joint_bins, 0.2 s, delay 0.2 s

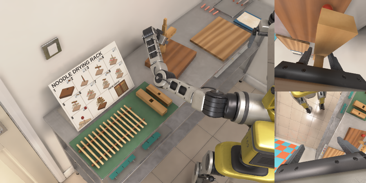R joints 117 5 -68 81 -64 115 -92, 340 29 445, 0 0 -100, 0 100 0, 110. L joints 52 45 -15 47 71 -71 -49, 621 478 150, 61 -30 -73, 44 90 0, 54. Torso joints 477. Base. Camera -570 426 1253, 58 10 -81, 17 -99 0

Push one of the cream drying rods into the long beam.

128 128 128 128 128 128 128 255 120 136 132 144 131 123 136 125 128 128 128 128
